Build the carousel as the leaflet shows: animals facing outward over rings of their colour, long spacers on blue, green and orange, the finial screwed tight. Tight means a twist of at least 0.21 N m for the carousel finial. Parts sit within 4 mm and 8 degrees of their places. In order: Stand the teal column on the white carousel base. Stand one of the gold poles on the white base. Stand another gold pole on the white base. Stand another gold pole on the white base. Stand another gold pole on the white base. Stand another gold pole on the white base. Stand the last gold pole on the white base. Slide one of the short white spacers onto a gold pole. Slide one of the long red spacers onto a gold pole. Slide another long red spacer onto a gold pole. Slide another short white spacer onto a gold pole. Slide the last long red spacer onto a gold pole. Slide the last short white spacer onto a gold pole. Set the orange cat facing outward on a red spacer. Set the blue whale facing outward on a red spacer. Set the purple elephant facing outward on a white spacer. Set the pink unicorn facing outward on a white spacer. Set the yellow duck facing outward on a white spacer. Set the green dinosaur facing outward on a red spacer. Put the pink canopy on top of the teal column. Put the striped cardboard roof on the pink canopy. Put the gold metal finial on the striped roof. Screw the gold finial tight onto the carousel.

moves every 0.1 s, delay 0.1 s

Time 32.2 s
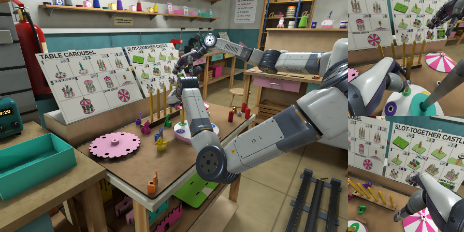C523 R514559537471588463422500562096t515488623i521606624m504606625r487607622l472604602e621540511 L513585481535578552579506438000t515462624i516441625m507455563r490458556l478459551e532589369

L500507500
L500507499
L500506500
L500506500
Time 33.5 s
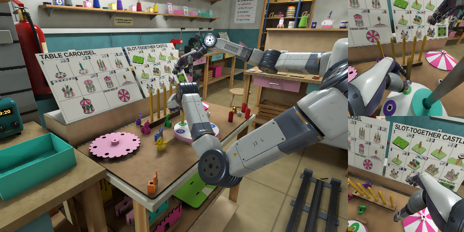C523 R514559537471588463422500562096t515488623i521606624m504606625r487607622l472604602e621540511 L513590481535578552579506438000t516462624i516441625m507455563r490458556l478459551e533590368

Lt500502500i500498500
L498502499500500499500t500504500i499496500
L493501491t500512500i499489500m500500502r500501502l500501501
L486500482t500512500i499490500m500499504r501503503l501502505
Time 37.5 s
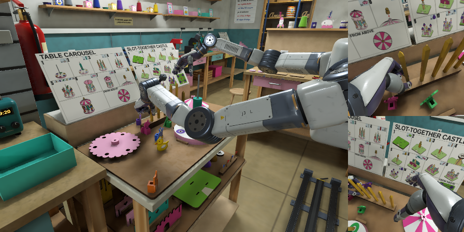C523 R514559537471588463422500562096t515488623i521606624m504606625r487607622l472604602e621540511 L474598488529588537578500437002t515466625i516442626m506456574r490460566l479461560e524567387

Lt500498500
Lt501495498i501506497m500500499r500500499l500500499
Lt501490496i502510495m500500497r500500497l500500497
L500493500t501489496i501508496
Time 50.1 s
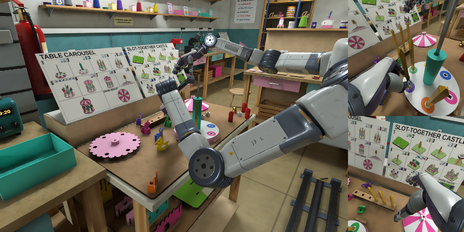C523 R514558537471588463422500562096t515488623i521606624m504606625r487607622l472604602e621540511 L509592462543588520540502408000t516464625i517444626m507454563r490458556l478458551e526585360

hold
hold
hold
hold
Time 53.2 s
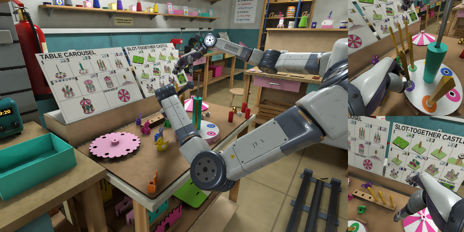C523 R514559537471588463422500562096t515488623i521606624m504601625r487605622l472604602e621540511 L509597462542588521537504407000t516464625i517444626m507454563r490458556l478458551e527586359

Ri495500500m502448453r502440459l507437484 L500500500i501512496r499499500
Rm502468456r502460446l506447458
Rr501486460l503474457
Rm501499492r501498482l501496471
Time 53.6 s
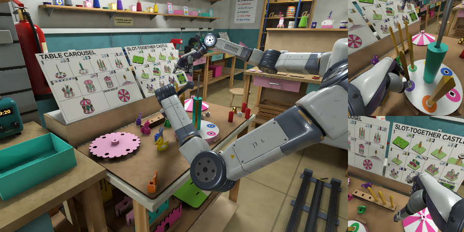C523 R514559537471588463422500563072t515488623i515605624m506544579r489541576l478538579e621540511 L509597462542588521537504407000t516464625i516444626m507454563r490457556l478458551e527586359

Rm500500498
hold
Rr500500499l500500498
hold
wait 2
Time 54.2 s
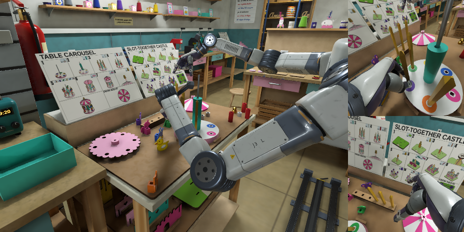C523 R514559537471588463422500563072t515488623i515605624m506544575r490540566l479539560e621540511 L509597462542588521537504407000t516464625i516444626m507454563r490457556l478458551e527586359

hold
Rt500506502i500488502 L500500500500500501500t500493498i501509497
Rt500512502i500483502 Lt500498499i500502499
Rt500511501i500484501 Lt500501500i500499500
Rt500511500i500489500 L498500499500500499500t500503500i499496500
Rt500509499i500489500 L489500495t500505500i499494500m500500501
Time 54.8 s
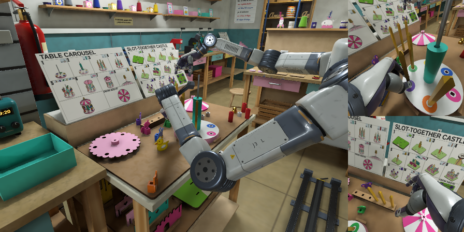C523 R514559537471588463422500562054t515498625i515590626m506544575r490540566l478539560e621540511 L509597462541589521537505407002t516466625i516443626m507454563r490457556l478458550e527586359

R500502500t500510500i500488500 L480500487500499500500t500509500i499489499m500499503r500501502l500501501
R501512502t500512500i500489500 L481500471498493502500t499504500i499492499m500502506r500502506l501502505
R502526504t500512500i500488500 L490500455496485503500i499496499m500504506r500501505l501503505
R504543506t500510500i500495500 L504501442495479504500i500501500m500502506r501503505l501501506
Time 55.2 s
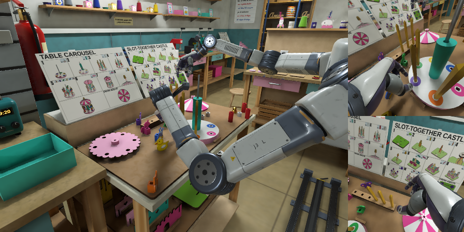C523 R514561538471588463422500562034t515511625i515575626m506544575r490540566l478539560e621540511 L503597455540589522542503409013t516473625i515434625m507455567r490459559l478460553e526586355

R503554505t500509500i500494500 L515500440494478504500m500500505r501502504
R501559503t500505500i500498500 L520501444495483503500l500499503
R498555499t500506499i501489498m500500499r500500499l501501499 L519501452496490502500r500500502l500500502
R495542495t500503500i500499500m500499500r500501500 L515502462498496501500m499500502
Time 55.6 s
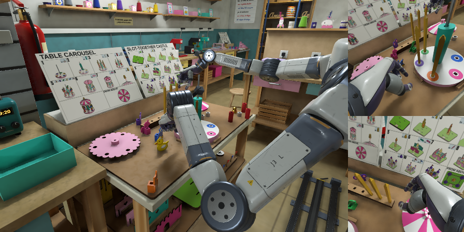C523 R515579539471588463422500562021t515521625i515569626m506544574r490540566l478539560e623550510 L507597435530592525563501422011t515472625i515435626m507457573r491461564l479460558e530589333

R493529492t500508498i500492498m500500499 L511501472r499499502
R494515493t501518495i502485495m500500497r500500498l500500498 L506500484
Rt500501500i499503500m500501500r500500501l500499500 L503500493
R500501500m500500501
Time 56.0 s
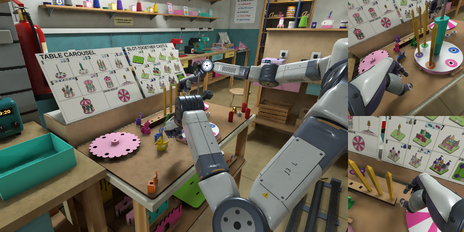C523 R512591537471588463422500562002t516533622i517556622m506544572r490540565l479540558e621556507 L511597423528593525566501425011t515472625i515435626m506457574r490460566l478461559e534588320

hold
Rl500500501
hold
hold
R493507490e497501498
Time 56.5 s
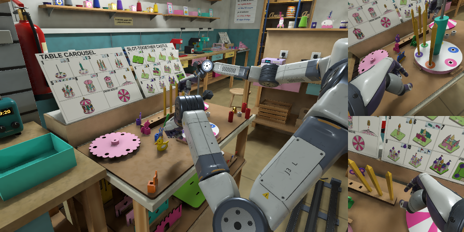C523 R512592537471588463422500562015t515526624i515568625m506544574r490541567l479539560e622556507 L511597423528593524565500424011t515472625i515435626m506457574r490460566l478461559e534588320

R486514481e493504494
R482517476e489505492
R485515480
R491509488
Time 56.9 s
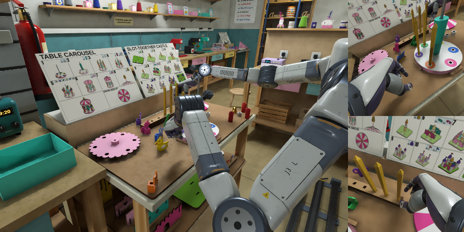C523 R508596530471588463422500562016t515525624i515568625m506544574r490541567l479539560e619557505 L511597423528593524565500424011t515472625i515435626m506457574r490460566l478461559e534588320

hold
hold
hold
hold
Rt500504500i500496500
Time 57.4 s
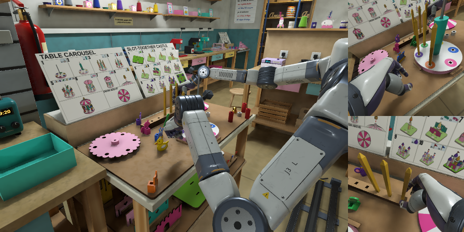C523 R506598528471588463422500562016t515525624i515568625m506544574r490541567l479539560e618558504 L511597423528593524565500424011t515472625i515435626m506457574r490460566l478461559e534588320

hold
Rt500504500
Rt500504500i500496500
Ri500496500
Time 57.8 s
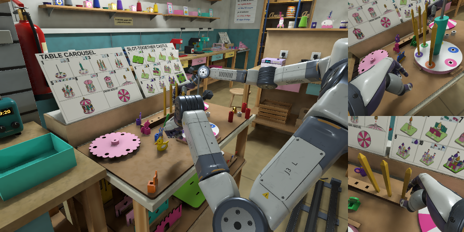C523 R506598528471588463422500562010t515529624i515564625m506543574r490541567l479539560e618558504 L511597423528593524565500424011t515472625i515435626m506457574r490460566l478461559e534588320

Rt499503500
Rt500503500i501496500
Rt500503500i501496500
Rt500504500i500496500
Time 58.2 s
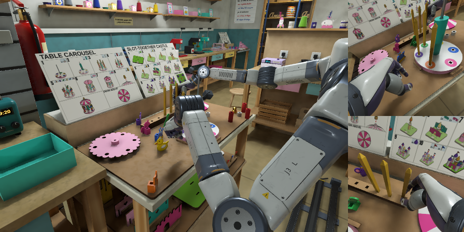C523 R506598528471588463422500562005t515532624i516560625m506543574r490541567l479539560e618558504 L511597423528593524565500424011t515472625i515435626m506457574r490460566l478461559e534588320

Ri500496500
Rt500502500i500496500
Rt500503499i500497499r500500499l500500499
Rt501507497i501493497m500500497r500500497l501500498
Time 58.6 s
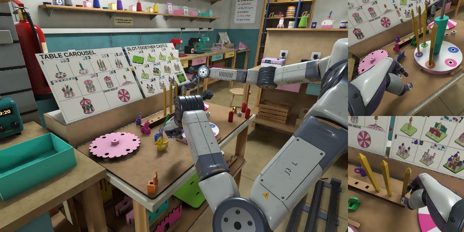C523 R506598528471588463422500562001t515534625i516557626m506543574r490541567l479539560e618558504 L511597423528593524565500424011t515472625i515435626m506457574r490460566l478461559e534588320

Rt501508497i501493497l501500497
R500498500t501509497i502492497m500500497r500500497
R500488500i501492498m500500497r500500497l501500497
R501476499t501508498m500500497r500500497
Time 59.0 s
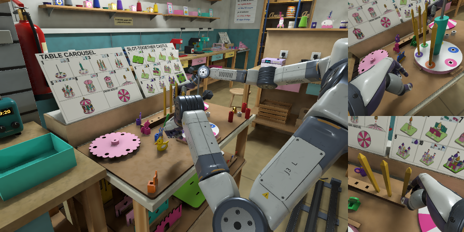C523 R506597528471588463422500562000t515536624i516556625m506544571r490540563l479539557e618558504 L511597423528593524565500424011t515472625i515435626m506457574r490460566l478461559e534588320

R508464493m500500497r500500497l501500498
R519461484m500500497r500500497l500500498 L500500500
R532467471
R540478459m500500497r500501497l500501498
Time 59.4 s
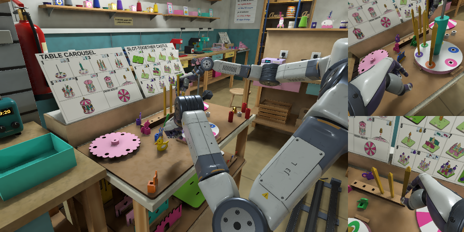C523 R509586526471588463422500563000t515536624i516556626m506544568r490540560l480539554e622555508 L511597423528593524565500424011t515472625i515435626m506457574r490460566l478461559e534588320

R543489450
R542494445m500500497e541506511
R539498442r499501498l500501499e534505507
R536500439e526505504
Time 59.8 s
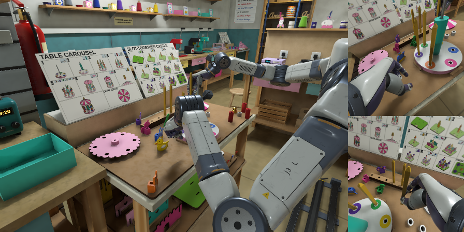C523 R524580509470588464422499563000t515536624i516556626m506544565r491541558l479540552e639557514 L511597423528593525565500424011t515472625i515435626m506457574r490460566l478461559e534588320

R532503437m500501499e517508501
R528504437m500501499r500501499l500501499
R524507437
R520509438
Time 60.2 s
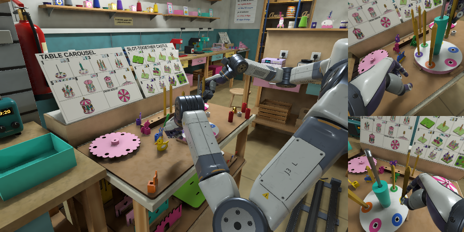C523 R537580485470588464422499563000t515536624i516556626m506545563r490542556l479541551e647560515 L511597423528593524565500424011t515472625i515435626m506457574r490460566l478461559e534588320

R515512444
R510514453
R506517466
R503519479
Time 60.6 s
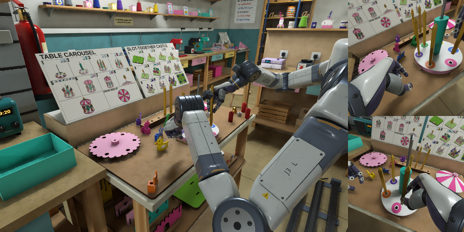C523 R544585462470588463422500563000t515536624i516556626m506545563r490542556l478541551e643566511 L511597423528593524565500424011t515472625i515435626m506457574r490460566l478461559e534588320

R501513491
hold
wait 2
R500500500
hold
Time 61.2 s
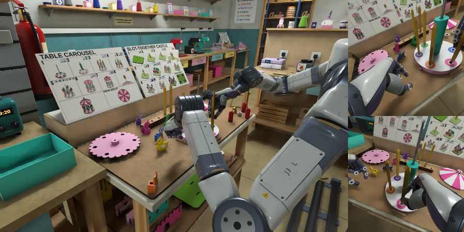C523 R544589458471588463422500563000t515536624i516556626m506545563r490542556l478541551e642570509 L511597423528593524565500424011t515472625i515435626m506457574r490460566l478461559e534588320

hold
R500502500500501501500
R500504499501503503500
R501506499501504504500e504505498
R501507499501503503500
R500506500
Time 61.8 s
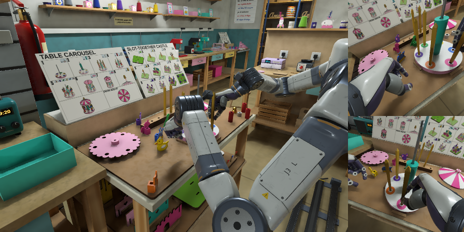C523 R544590458467588465424497565000t515536624i516556626m506545563r490542556l478541551e643571508 L511597423528593524565500424011t515472625i515435626m506457574r490460566l478461559e534588320

R500506500
R500507500
R500507500
R500507500
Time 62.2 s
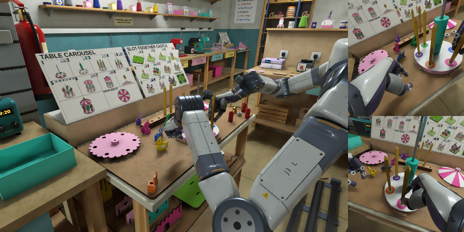C523 R544592458466587466425496566000t515536624i516556626m506545563r490542556l478541551e644572508 L511597423528593524565500424011t515472625i515435626m506457574r490460566l478461559e534588320

R500506500
R500507500
R500506500
R500506500
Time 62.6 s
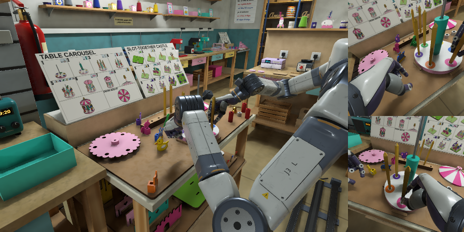C523 R544595458466587466425496566000t515536624i516556626m506545563r490542556l478541551e645574508 L511597423528593524565500424011t515472625i515435626m506457574r490460566l478461559e534588320

R500504500
hold
hold
R500502500
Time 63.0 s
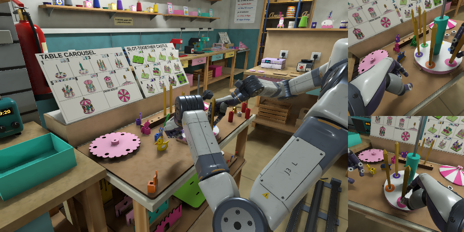C523 R544596458465587466425496566000t515536624i516556626m506545563r490542556l478541551e645574507 L511597423528593524565500424011t515472625i515435626m506457574r490460566l478461559e534588320

hold
hold
R500500500
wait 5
Rt500504499i501495498
R500501500499500501500t500501500i500499500
Rt500498500i500502500
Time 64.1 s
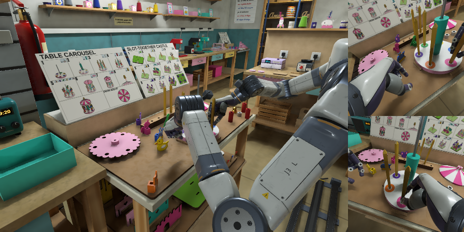C523 R544596458466587466425496566000t515535624i516556625m506545563r490542556l478541551e645574507 L511597423528593524565500424011t515472625i515435626m506457574r490460566l478461559e534588320

R501500502500500500500t500496500i499504500
R508500509t500490500i499511500m500500502r500499502l500499501
R514499520t500489500i499512500m500498504r500499504l500499503
R508498536t500494500i500508500m500497506l501498504
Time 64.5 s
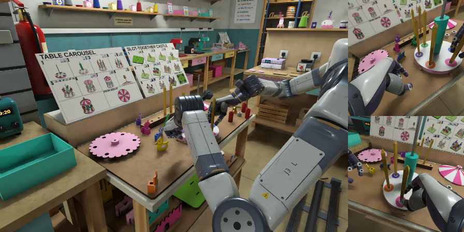C523 R546597460465587465425496566010t515529624i515563626m507545564r490542557l478541551e647574508 L511597423528593524565500424011t515472625i515435626m506457574r490460566l478461559e534588320

R494495549500499499500m500500505r500499507l501499505
R474492556m500500504r500499505l500499503e500478511
R461491558500499499500r500499505e484479508
R454490558500499499500m500500502l500500502e475482505
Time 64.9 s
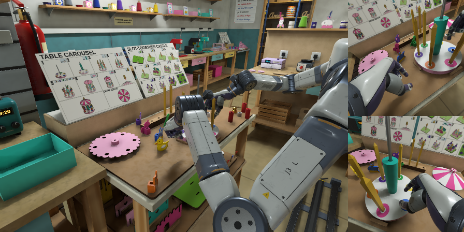C523 R544595475467588465424497565016t515525624i516568626m507544569r490540563l479539556e654568512 L511597423528593524565500424011t515472625i515435626m506457574r490460566l478461559e534588320

R455490558500499499500m500500502e471485502
R456490560500499499500m500500502r500500501e468485500
R458491560500499499500m500500502l500500502e466485498
R460492561500499500500m500500502e463486495
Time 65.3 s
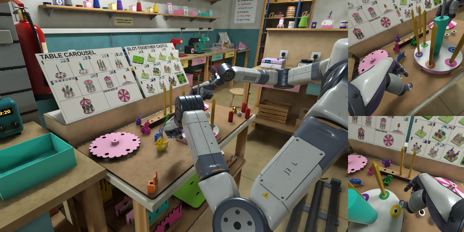C523 R525591501469588464423499563016t515525624i516568626m507543572r490540566l478539558e643561513 L511597423528593524565500424011t515472625i515435626m506457574r490460566l478461559e534588320

R463494559500499500500e461486492
R467496555
R471499545500499499500l501500500
R475505528
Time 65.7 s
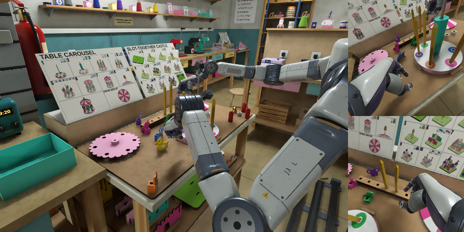C523 R512589523470588463422500562016t515525624i516568626m507543574r490540566l478539560e629556511 L511597423528593524565500424011t515472625i515435626m506457574r490460566l478461559e534588320

R479509510
R487509499
hold
hold
